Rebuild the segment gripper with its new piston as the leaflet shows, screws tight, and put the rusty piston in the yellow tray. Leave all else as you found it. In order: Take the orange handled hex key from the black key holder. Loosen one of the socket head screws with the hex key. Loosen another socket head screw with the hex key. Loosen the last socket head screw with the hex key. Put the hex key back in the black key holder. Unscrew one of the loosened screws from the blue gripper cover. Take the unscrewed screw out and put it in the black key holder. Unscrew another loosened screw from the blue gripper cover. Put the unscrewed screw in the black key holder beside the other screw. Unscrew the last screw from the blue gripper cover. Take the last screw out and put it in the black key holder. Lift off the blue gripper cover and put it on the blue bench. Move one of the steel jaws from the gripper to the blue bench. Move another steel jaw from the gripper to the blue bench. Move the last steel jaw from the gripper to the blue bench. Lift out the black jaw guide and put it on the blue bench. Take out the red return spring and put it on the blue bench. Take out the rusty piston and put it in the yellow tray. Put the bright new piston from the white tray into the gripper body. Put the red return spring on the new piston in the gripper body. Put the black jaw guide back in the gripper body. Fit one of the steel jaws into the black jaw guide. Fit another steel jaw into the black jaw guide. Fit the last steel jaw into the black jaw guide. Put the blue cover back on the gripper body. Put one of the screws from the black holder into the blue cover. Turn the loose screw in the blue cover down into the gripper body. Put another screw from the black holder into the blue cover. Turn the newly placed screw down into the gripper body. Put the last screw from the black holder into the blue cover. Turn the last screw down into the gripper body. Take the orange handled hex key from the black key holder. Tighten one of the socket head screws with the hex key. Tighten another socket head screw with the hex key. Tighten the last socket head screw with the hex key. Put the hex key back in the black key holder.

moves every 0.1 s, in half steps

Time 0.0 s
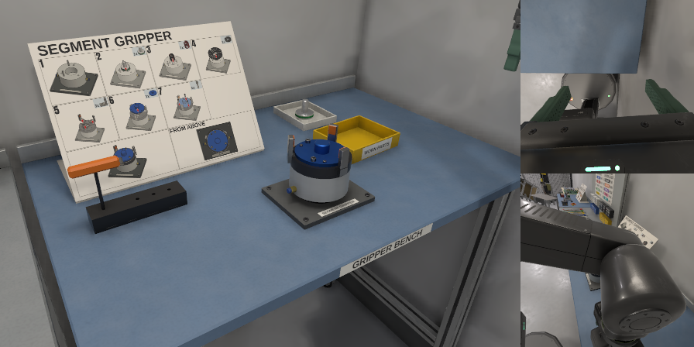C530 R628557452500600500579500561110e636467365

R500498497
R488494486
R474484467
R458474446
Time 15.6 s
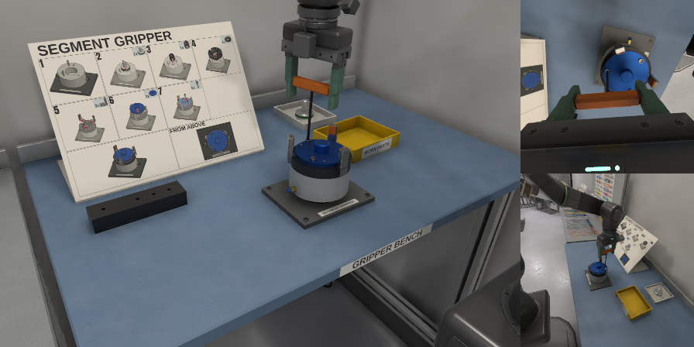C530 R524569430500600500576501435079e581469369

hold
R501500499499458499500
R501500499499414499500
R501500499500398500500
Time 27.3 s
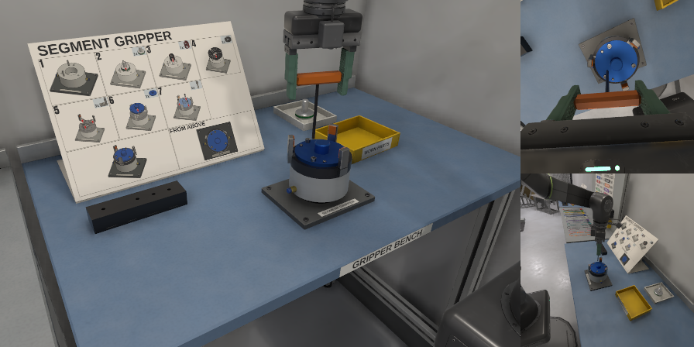C530 R524561418500600500599500515079e588467361

R501502484500610500500
R501502484500610500500
R501502484500610500500
R502502486500610500500
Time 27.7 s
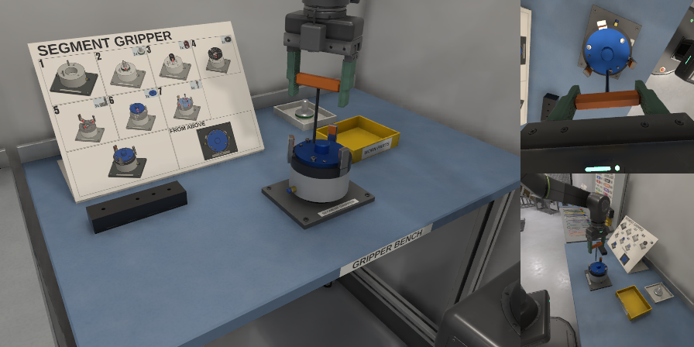C530 R524562415500600500578500438079e589466360

R502502486500610500500
R501504487500610500500
R503506489500608500500
R503508491501602501500
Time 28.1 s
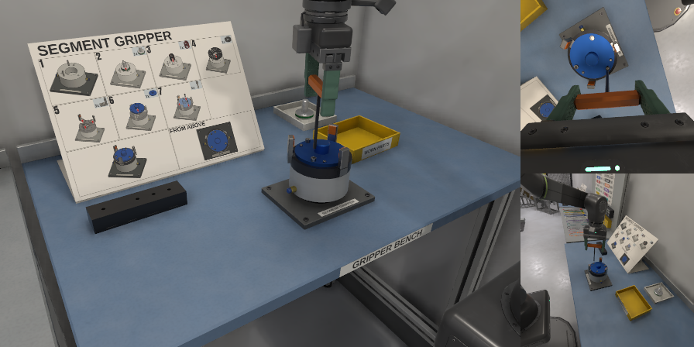C530 R524563412500600500509500400079e589466359

R503508494501592501500
R501512499500562500500
R501516499500530500500
R500512500500512500500
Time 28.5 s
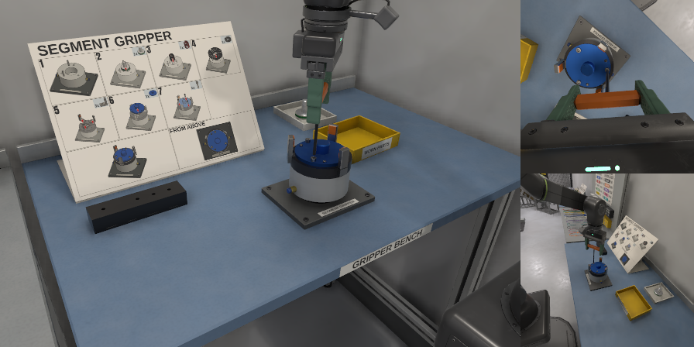C530 R524566412500600500471500404079e589466359

hold
hold
hold
R503502500
R503504500
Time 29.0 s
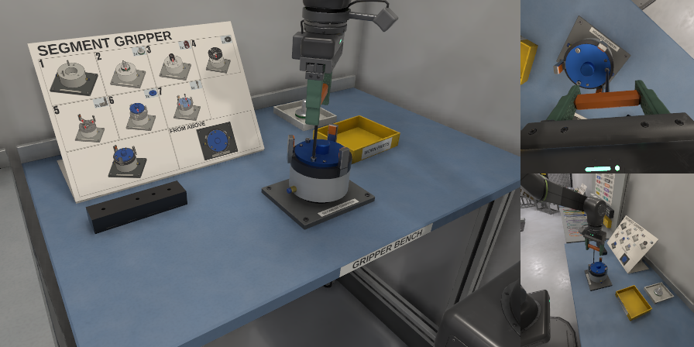C530 R524567412500600500470500405079e588466359

R501508499500494500500
R501510499500484500500
R500508500500458500500
R503506500500430500500
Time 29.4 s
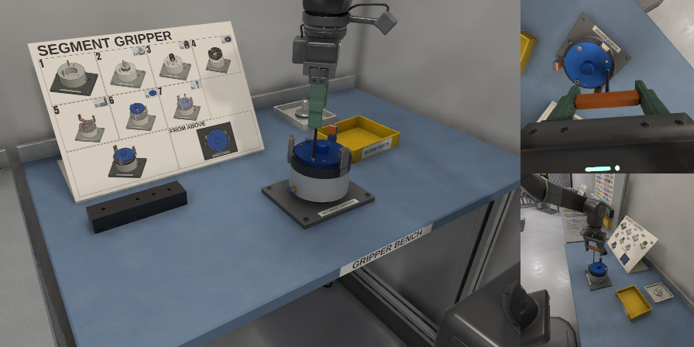C530 R524568412500600501485501401079e588466360

R503506500500418500500
R503506500499416499500
R501506501499414499500
R503506500499414499500
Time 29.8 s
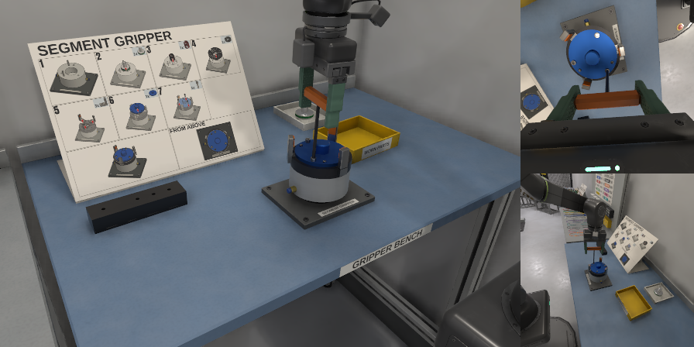C530 R524568412500600500538500407079e588466360

R503506500500416500500
R501500499500422500500
R501502499500450500500
hold
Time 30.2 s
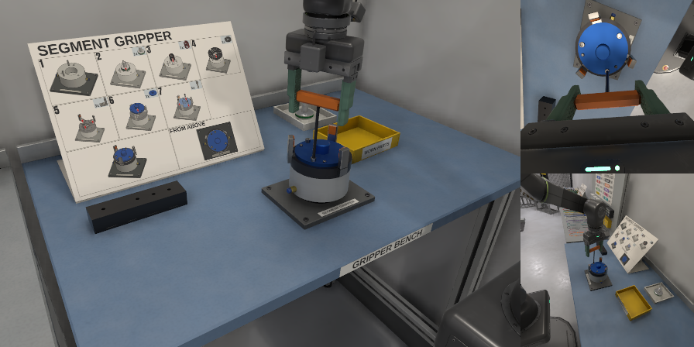C530 R524569412500600500582500443079e588466360

R501502499500496500500
hold
hold
R501500499499460499500
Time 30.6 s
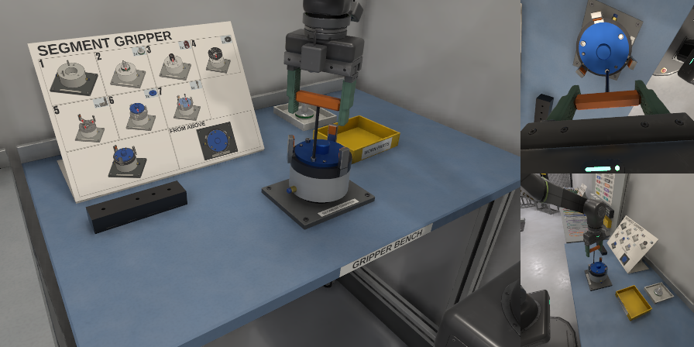C530 R524569412500600501585501447079e588466360

R501500499499416499500
R501500499500398500500
R501500499500398500500
R501500499499398499500
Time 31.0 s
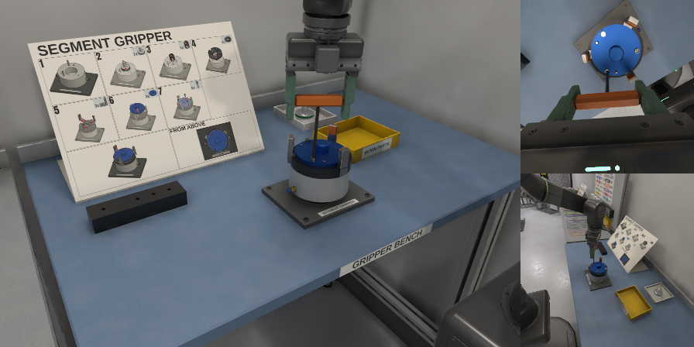C530 R524569412500600501599500512079e588466360

R500500500499398499500
R501500499500398500500
R501500499500396500500
R501500499500396500500
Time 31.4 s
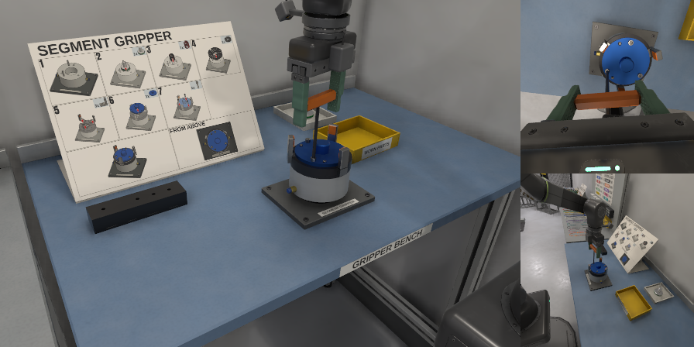C530 R524569412500600501563500578079e587466360

R501500499500398500500
R501500499500398500500
R501500499500396500500
R501500499500396500500
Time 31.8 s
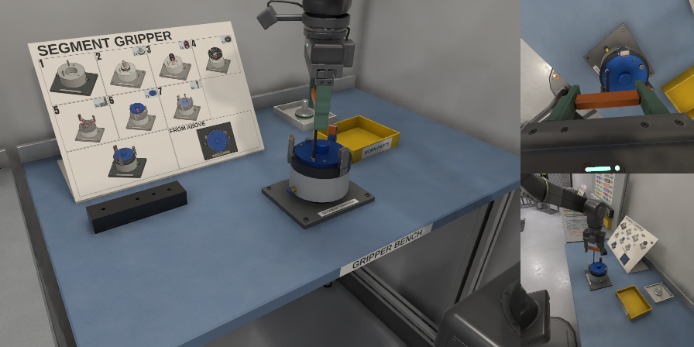C530 R524568412500600501491499600079e588466360

R501500499500398500500
R501502499500398500500
R503502500499398499500
R503500500499398499500
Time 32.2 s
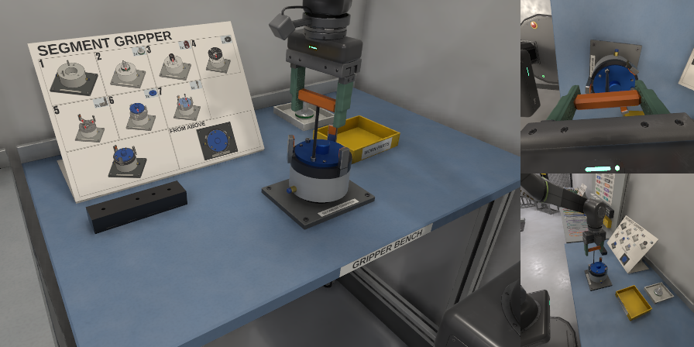C530 R524568412500600500425500566079e587466360

R501500499500396500500
R501500499500396500500
R501500499500398500500
R503500500500398500500
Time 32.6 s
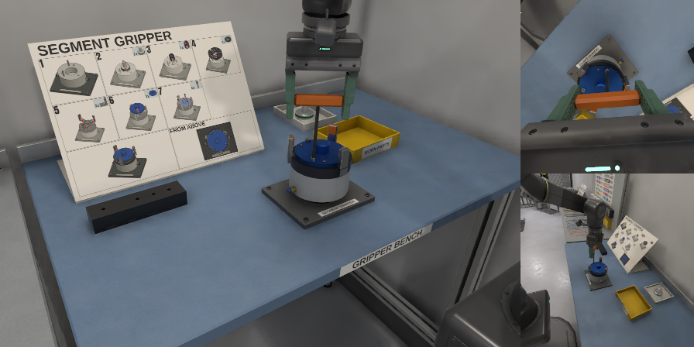C530 R524568412500600500400500495079e587466360

R503500500500396500500
R503500500500396500500
R501500499500404500500
R501500499500440500500
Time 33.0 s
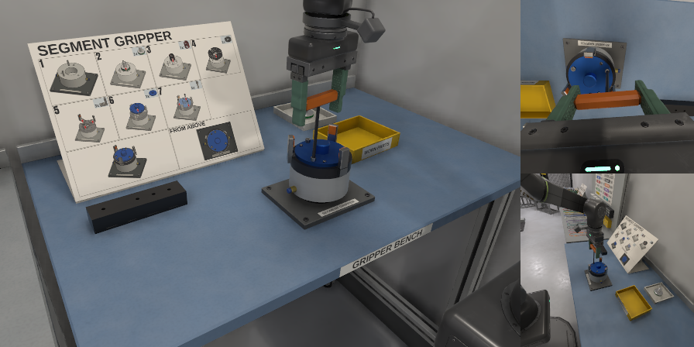C530 R524568412500600500431500428079e588466360

hold
hold
hold
R501492499500512500500
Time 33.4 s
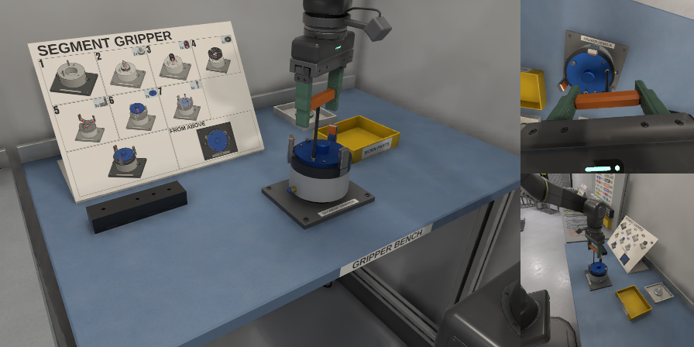C530 R524568412500600500438500422079e588466360

R501486499500528500500
R501486499500560500500
R500494500499592501500
R500498500499606501500
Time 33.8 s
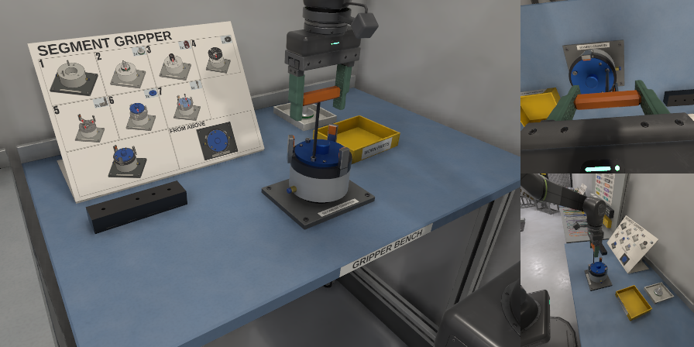C530 R524567411500600500411500455079e588466359

R500500500500608500500
R501500499500608500500
R501500499500608500500
R503498500500610500500
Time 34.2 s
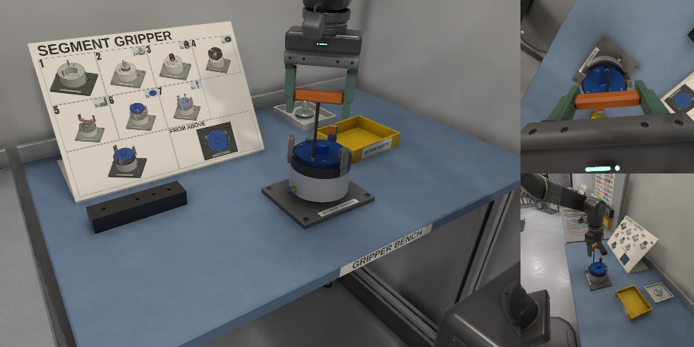C530 R524567411500600500406499533079e588466359

R501498501500610500500
R501498501500608500500
R500500500500608500500
R500500500500610500500
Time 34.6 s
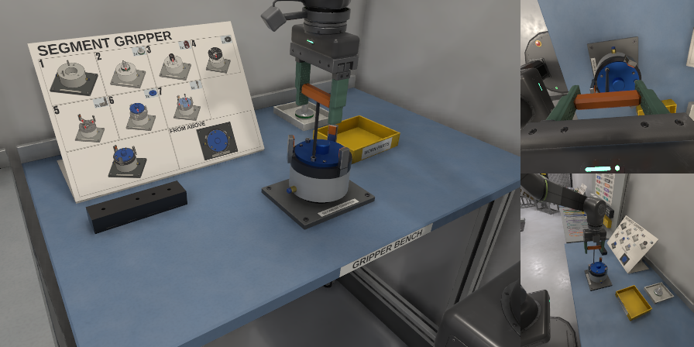C530 R524567412500600501459499591079e588466359

R500500500499610501500
R501500501499608501500
R503498500500608500500
R503498500500610500500
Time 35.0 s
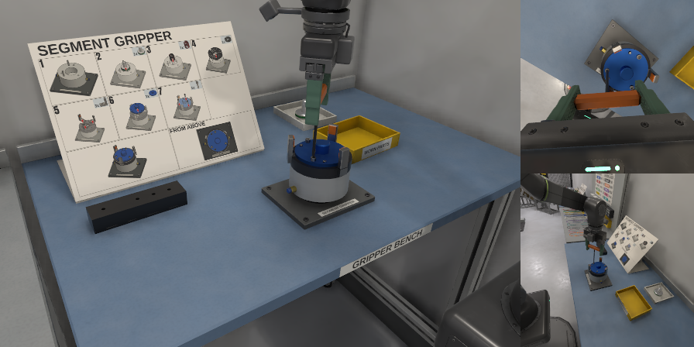C530 R524567412500600500529500596079e588466360

R501498499500610500500
R503500500500608500500
R503500500500608500500
R503498500500610500500
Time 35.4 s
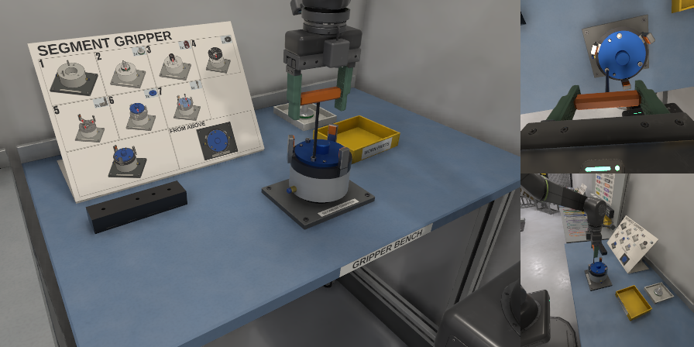C530 R524567412500600500594499535079e588466360

R500498500500610500500
R500498500501608501500
R501500499501608501500
R504500498499610501500
